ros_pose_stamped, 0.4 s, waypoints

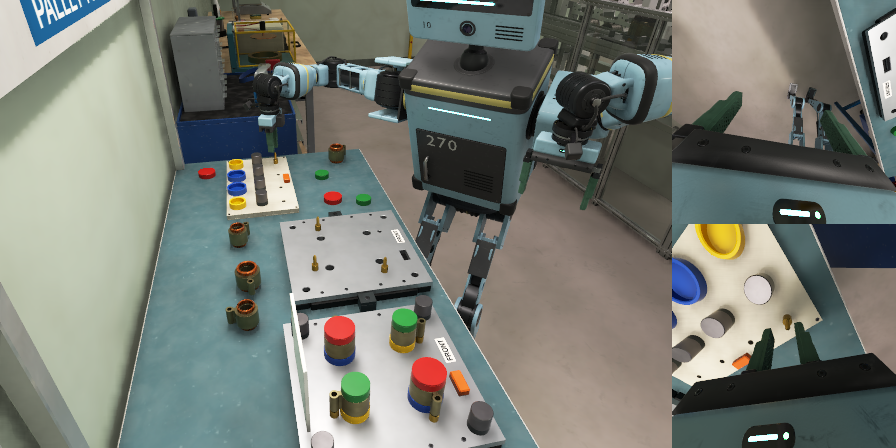R 217 -610 962, 0 0 -100, -92 -38 0, 30. L 373 294 1126, 0 0 -100, 0 -100 0, 110. Base. Camera 1296 372 1589, -69 -46 -55, -55 83 0
right_pose: {position: {x: 0.2171, y: -0.6099, z: 0.9615}, orientation: {x: -0.832, y: 0.555, z: 0.001, w: 0.001}}
right_gripper: {position: 0.0296}
left_pose: {position: {x: 0.3728, y: 0.2940, z: 1.1264}, orientation: {x: -1.000, y: 0.000, z: 0.000, w: 0.000}}
left_gripper: {position: 0.1100}
base: {forward: 0.0000, left: 0.0000, turn_left: 0.000}

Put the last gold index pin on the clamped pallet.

right_pose: {position: {x: 0.2116, y: -0.6083, z: 0.9104}, orientation: {x: -0.831, y: 0.556, z: 0.001, w: -0.001}}
left_pose: {position: {x: 0.3732, y: 0.2938, z: 1.1271}, orientation: {x: -1.000, y: 0.000, z: 0.000, w: 0.000}}
base: {forward: -0.0001, left: -0.0002, turn_left: 0.000}
